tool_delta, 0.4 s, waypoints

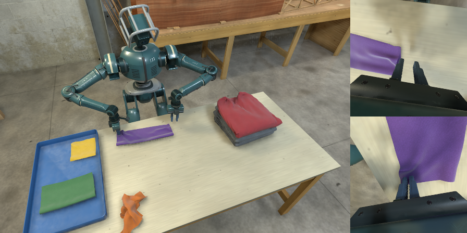R -397 1121 982, 0 100 0, 25 0 -97, 6. L -4 1077 1067, -7 99 -11, 97 10 22, 26. Base. Camera 1938, 0 70 71, 100 0 0

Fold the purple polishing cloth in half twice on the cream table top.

R500500503500500500502
